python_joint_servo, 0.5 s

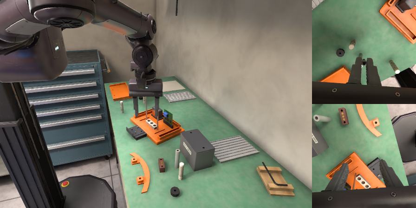R joints 112 45 -118 113 -73 9 75, 440 -196 985, 0 0 -100, -99 16 0, 59. L joints 111 38 -121 109 -68 9 -51, 450 166 964, 0 0 -100, -51 -86 0, 9. Torso joints 772. Base. Camera 373 -787 1329, 15 87 -46, 99 -17 0
right.servo_j([1.954, 0.785, -2.058, 1.974, -1.277, 0.161, 1.312])
right.gripper.move(0.059)
left.servo_j([1.930, 0.663, -2.109, 1.910, -1.184, 0.165, -0.898])
left.gripper.move(0.009)
torso.move(0.772)
base.move(0.000, 0.000, 0.000)

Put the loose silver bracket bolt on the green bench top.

right.servo_j([1.910, 0.552, -2.000, 1.990, -1.232, 0.160, 2.536])
left.servo_j([1.736, 0.690, -2.214, 1.592, -1.032, 0.111, -1.200])
left.gripper.move(0.000)
